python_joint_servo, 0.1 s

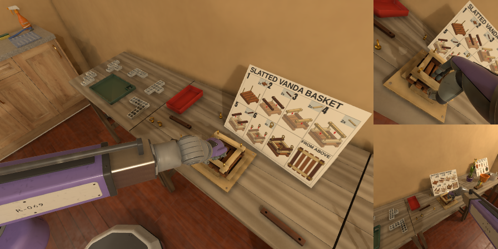R joints 36 76 78 26 -45 -41, 601 -316 861, 2 3 -100, 99 -14 1, 32, tips 15 24 122, 24 71 123, 7 71 123, -8 32 78, -18 32 70. Torso joints 697. Base. Camera 262 -527 1485, 51 45 -73, 54 -83 -14
arm.servo_j([0.636, 1.323, 0.078, 0.455, -0.790, -0.715])
arm.gripper.move(0.032)
arm.move_thumb(0.015, 0.024, 0.122)
arm.move_index(0.024, 0.071, 0.123)
arm.move_middle(0.007, 0.071, 0.123)
arm.move_ring(-0.008, 0.032, 0.078)
arm.move_little(-0.018, 0.032, 0.070)
torso.move(0.697)
base.move(0.000, 0.000, 0.000)

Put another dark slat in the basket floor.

arm.servo_j([0.637, 1.337, 0.076, 0.450, -0.802, -0.707])
arm.move_middle(0.006, 0.071, 0.123)
arm.move_ring(-0.009, 0.032, 0.078)
arm.move_little(-0.018, 0.033, 0.071)
